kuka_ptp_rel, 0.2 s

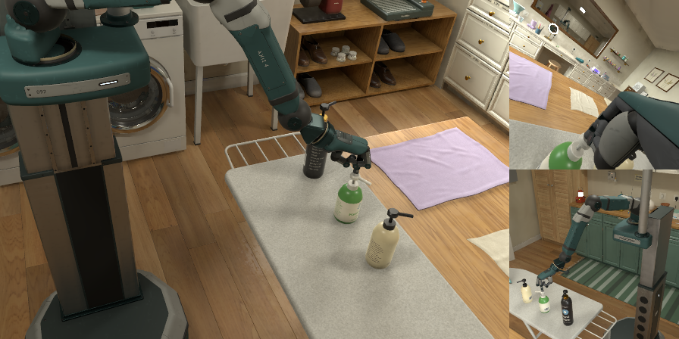R joints -65 71 81 -26 6, 338 649 1040, 6 30 -95, 48 83 29, 0, tips 21 44 80, 17 47 124, 6 43 74. Torso joints 936. Camera 1121 8 1834, -70 32 -64, 37 93 6

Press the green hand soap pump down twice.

PTP_REL {A1 -0.11, A2 -2.39, A3 1.72, A4 0.67, A5 0.06}
SET_index({index_x 0.2, index_y 1.2, index_z -0.3})
